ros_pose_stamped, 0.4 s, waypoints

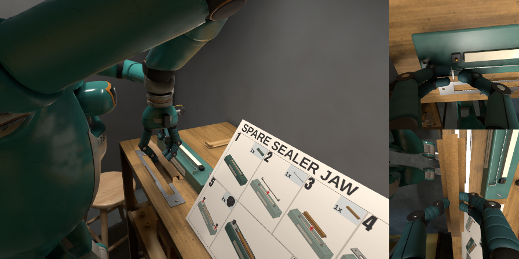R 290 -60 147, 0 0 -100, 98 18 0, 13, tips 0 -15 145, 12 14 145, -12 14 145. L 357 201 51, 0 0 -100, 4 -100 0, 12, tips 0 15 130, 12 -14 131, -12 -14 131. Base. Camera 182 -606 486, 31 85 -42, 94 -32 5
right_pose: {position: {x: 0.2900, y: -0.0604, z: 0.1471}, orientation: {x: 0.639, y: 0.769, z: 0.000, w: 0.001}}
right_gripper: {position: 0.0127}
right_thumb: {thumb_x: 0.0000, thumb_y: -0.0154, thumb_z: 0.1448}
right_index: {index_x: 0.0115, index_y: 0.0145, index_z: 0.1453}
right_middle: {middle_x: -0.0115, middle_y: 0.0145, middle_z: 0.1453}
left_pose: {position: {x: 0.3570, y: 0.2010, z: 0.0514}, orientation: {x: -1.000, y: -0.022, z: -0.001, w: 0.001}}
left_gripper: {position: 0.0115}
left_thumb: {thumb_x: 0.0000, thumb_y: 0.0148, thumb_z: 0.1296}
left_index: {index_x: 0.0115, index_y: -0.0139, index_z: 0.1306}
left_middle: {middle_x: -0.0115, middle_y: -0.0139, middle_z: 0.1305}
base: {forward: 0.0000, left: 0.0000, turn_left: 0.000}

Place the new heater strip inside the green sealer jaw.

right_pose: {position: {x: 0.2900, y: -0.0604, z: 0.1472}, orientation: {x: 0.639, y: 0.769, z: 0.000, w: 0.001}}
right_gripper: {position: 0.0000}
right_thumb: {thumb_x: 0.0000, thumb_y: 0.0204, thumb_z: 0.1212}
right_index: {index_x: 0.0115, index_y: -0.0108, index_z: 0.1329}
right_middle: {middle_x: -0.0115, middle_y: -0.0108, middle_z: 0.1330}
left_pose: {position: {x: 0.3655, y: 0.2022, z: 0.0500}, orientation: {x: -1.000, y: -0.021, z: -0.001, w: 0.001}}
left_gripper: {position: 0.0114}
left_thumb: {thumb_x: 0.0000, thumb_y: 0.0149, thumb_z: 0.1297}
left_index: {index_x: 0.0115, index_y: -0.0142, index_z: 0.1303}
left_middle: {middle_x: -0.0115, middle_y: -0.0140, middle_z: 0.1305}
